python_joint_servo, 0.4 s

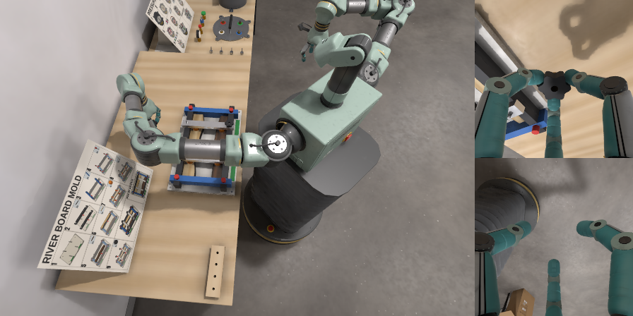R joints 119 76 -108 132 -116 113 -56, 334 -354 170, 0 0 -100, -29 -96 0, 64, tips 0 -40 147, 35 20 147, -35 20 146. L joints 103 55 -107 79 -114 103 36, 539 423 126, 0 0 -100, 70 72 0, 28, tips 0 23 146, 19 -11 146, -18 -10 146. Torso joints 376. Base. Camera -154 519 1002, 34 -27 -90, -65 -76 -1
right.servo_j([2.074, 1.330, -1.889, 2.298, -2.019, 1.975, -0.974])
right.gripper.move(0.064)
right.move_thumb(0.000, -0.040, 0.147)
right.move_index(0.035, 0.020, 0.147)
right.move_middle(-0.035, 0.020, 0.146)
left.servo_j([1.798, 0.966, -1.871, 1.381, -1.982, 1.792, 0.627])
left.gripper.move(0.028)
left.move_thumb(0.000, 0.023, 0.146)
left.move_index(0.019, -0.011, 0.146)
left.move_middle(-0.018, -0.010, 0.146)
torso.move(0.376)
base.move(0.000, 0.000, 0.000)

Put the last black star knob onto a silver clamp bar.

right.move_thumb(0.000, -0.041, 0.146)
right.move_middle(-0.035, 0.020, 0.147)
left.servo_j([1.790, 0.970, -1.821, 1.480, -2.020, 1.833, 1.062])
left.gripper.move(0.013)
left.move_thumb(0.000, 0.008, 0.140)
left.move_index(0.000, -0.001, 0.136)
left.move_middle(0.000, 0.000, 0.136)
